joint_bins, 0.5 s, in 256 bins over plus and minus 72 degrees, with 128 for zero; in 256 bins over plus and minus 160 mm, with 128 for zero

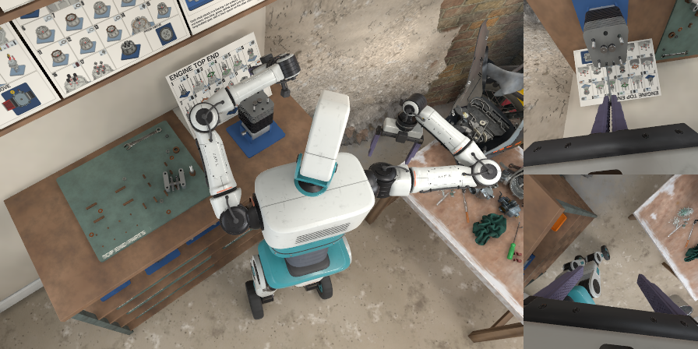R joints 73 109 -56 135 -63 105 -119, 196 -388 179, -18 10 -98, -50 -87 0, 128. L joints 120 7 -90 82 -106 101 -90, 574 39 364, 66 25 -71, -35 94 1, 5. Torso joints 401. Base. Camera -367 295 1465, 43 -14 -89, -27 -96 2

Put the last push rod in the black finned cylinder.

128 128 128 128 128 128 128 255 127 128 127 130 127 128 129 0 128 128 128 128
